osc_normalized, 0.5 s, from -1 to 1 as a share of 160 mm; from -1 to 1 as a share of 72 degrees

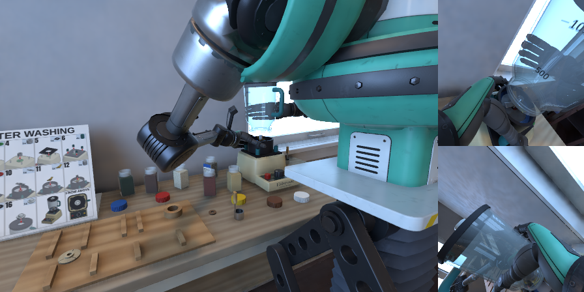R 531 -125 277, -40 91 -3, 92 40 0, 96, tips 15 -20 120, 21 110 122, 4 110 124, -13 108 121, -28 100 105. L 526 -106 141, -23 -90 -38, -97 24 0, 96, tips 15 21 118, 21 -115 119, 4 -116 120, -12 -116 116, -28 -113 96. Base. Camera -214 372 343, 90 -36 -24, -38 -92 -3

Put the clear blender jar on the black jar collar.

[-0.004, -0.015, -0.076, 0.007, 0.001, 0.000, -1.00, 0.000, 0.000, 0.000, 0.001, -0.007, 0.000, 0.000, 0.000, 0.000, 0.007, -0.003, 0.001, 0.000, 0.000, 0.000, 0.000, 0.000, 0.000, 0.000, 0.000, 0.000, -1.00, 0.000, 0.000, 0.000, 0.000, 0.000, 0.000, 0.000, 0.000, 0.000, 0.000, 0.000, 0.000, 0.000, 0.000, 0.000, 0.000, 0.000, 0.000]
